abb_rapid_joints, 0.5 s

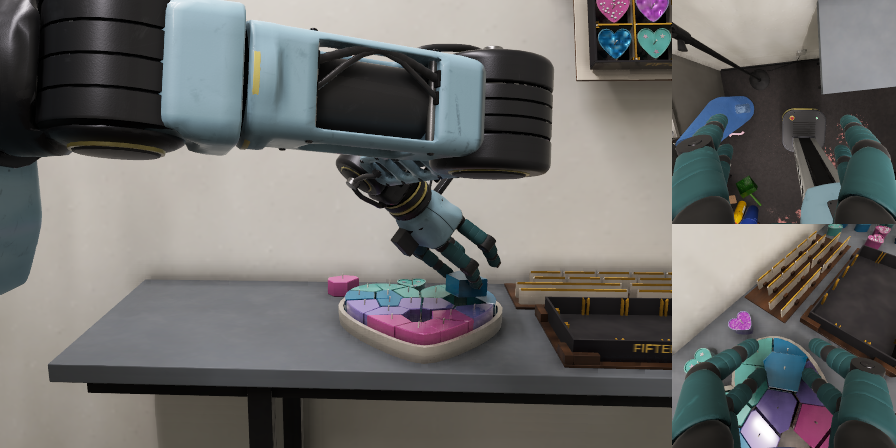R joints 75 64 -89 94 -144 73 0, 591 -452 933, 49 -51 -71, -72 -69 0, 51, tips 19 -33 131, 19 33 131, -19 27 131, -19 -27 132. L joints 128 60 -78 125 -58 110 -18, 323 200 1214, 20 0 -98, 0 -100 0, 112, tips 19 66 131, 19 -66 131, -19 -66 131, -19 66 131. Torso joints 705. Base. Camera -357 -456 1197, 96 18 -22, 19 -98 -1
T_ROB_R: MoveAbsJ [75.3,63.6,-89.2,94.0,-143.8,72.8,-0.2], vmax, fine, tool0;
T_ROB_R: g_MoveTo 50.5;
T_ROB_R: Set_thumb [18.6,-33.4,131.2];
T_ROB_R: Set_index [18.6,33.3,130.9];
T_ROB_R: Set_middle [-18.6,27.4,131.2];
T_ROB_R: Set_ring [-18.6,-27.1,131.8];
T_ROB_L: MoveAbsJ [127.6,60.4,-77.6,125.5,-57.6,109.6,-18.0], vmax, fine, tool0;
T_ROB_L: g_MoveTo 111.7;
T_ROB_L: Set_thumb [18.6,66.1,131.0];
T_ROB_L: Set_index [18.6,-66.1,131.0];
T_ROB_L: Set_middle [-18.6,-66.1,131.0];
T_ROB_L: Set_ring [-18.6,66.1,131.0];
Set_torso [704.8];
Set_base [0.0,0.0,0.0];

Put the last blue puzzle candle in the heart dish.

T_ROB_R: MoveAbsJ [75.2,63.5,-89.2,94.1,-143.9,72.7,-0.2], vmax, fine, tool0;
T_ROB_R: g_MoveTo 50.9;
T_ROB_R: Set_thumb [18.6,-33.6,131.2];
T_ROB_R: Set_index [18.6,33.6,130.9];
T_ROB_R: Set_middle [-18.6,20.2,129.6];
T_ROB_R: Set_ring [-18.6,-19.5,130.5];
Set_base [-0.1,0.1,0.0];
